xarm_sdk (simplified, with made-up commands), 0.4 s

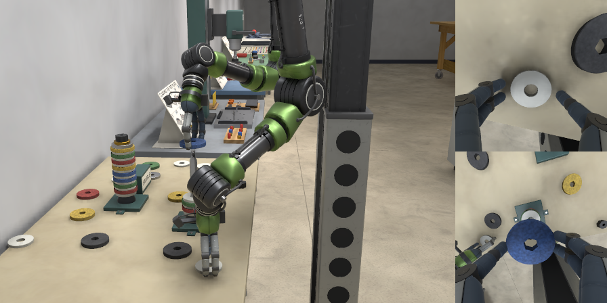R 303 44 263, -1 0 -100, -15 -99 0, 69, tips 0 -44 145, 12 42 146, -12 41 146. L 231 295 22, 0 0 -100, 20 -98 0, 79, tips 0 48 145, 12 -48 147, -12 -48 146. Base. Camera 82 1358 631, 9 -95 -29, -100 -9 -1
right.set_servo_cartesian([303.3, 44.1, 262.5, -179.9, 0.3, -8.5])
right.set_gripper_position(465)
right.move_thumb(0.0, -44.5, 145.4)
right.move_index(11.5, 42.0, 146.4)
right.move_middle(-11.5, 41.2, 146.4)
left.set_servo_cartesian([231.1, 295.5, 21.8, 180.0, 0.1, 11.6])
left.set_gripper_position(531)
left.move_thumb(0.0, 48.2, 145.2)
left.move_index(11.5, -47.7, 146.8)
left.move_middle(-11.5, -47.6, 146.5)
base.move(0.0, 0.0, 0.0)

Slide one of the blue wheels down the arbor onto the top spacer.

right.set_servo_cartesian([303.0, 44.7, 252.7, -179.8, 0.3, -8.5])
right.set_gripper_position(365)
right.move_thumb(0.0, -34.0, 144.5)
right.move_index(11.5, 33.2, 145.6)
right.move_middle(-11.5, 32.5, 145.5)
left.set_servo_cartesian([231.0, 295.4, 21.8, 180.0, 0.1, 11.6])
left.set_gripper_position(528)
left.move_index(11.5, -47.3, 146.8)
left.move_middle(-11.5, -47.4, 146.5)
base.move(-0.2, 0.0, 0.0)
